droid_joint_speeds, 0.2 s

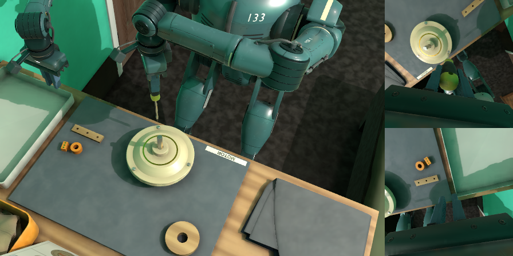R joints 87 78 -76 106 -87 100 -150, 403 -403 185, 0 0 -100, -2 -100 0, 15. L joints 115 -5 -88 86 -66 91 -139, 340 -120 272, 1 0 -100, -77 -64 -1, 31. Torso joints 330. Base. Camera 938 228 1104, -51 -20 -83, -42 91 4

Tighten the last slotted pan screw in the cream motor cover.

[0.01, 0.00, 0.00, -0.01, 0.00, 0.01, 0.00, 0.87, 0.17, 0.01, -0.08, -0.25, 0.17, 0.03, 0.88, 1.00, -0.005, 0.000, 0.000, 0.00]
